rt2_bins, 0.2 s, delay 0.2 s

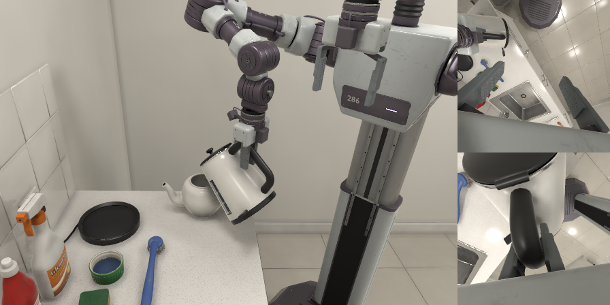R 380 -215 233, 2 -1 -100, -100 -9 -2, 24. L 378 9 513, 0 0 -100, 0 100 0, 104. Camera 1037 280 740, -66 -57 -49, -67 74 5

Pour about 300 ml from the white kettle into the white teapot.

0 128 128 128 127 128 128 255 128 128 128 128 128 128 0
